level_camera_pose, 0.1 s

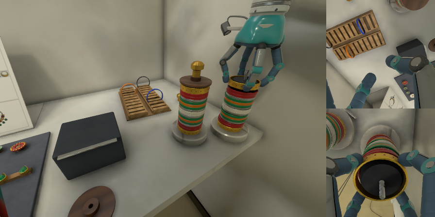R 196 102 299, 1 100 1, 95 0 -31, 63, tips 0 -38 123, 38 0 123, 0 39 123, -39 0 123. L -25 -85 373, 0 100 0, 72 0 -69, 23, tips 0 18 123, 96 0 109, 0 -18 123, -96 0 109. Base. Head 34 31. Camera 1063, 0 52 85, 100 0 0
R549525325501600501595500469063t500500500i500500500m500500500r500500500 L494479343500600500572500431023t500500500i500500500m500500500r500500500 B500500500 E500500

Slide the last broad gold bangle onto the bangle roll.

R549526325501600501595500469048t500503499i496499500m499494499r506499499 Lr501500501
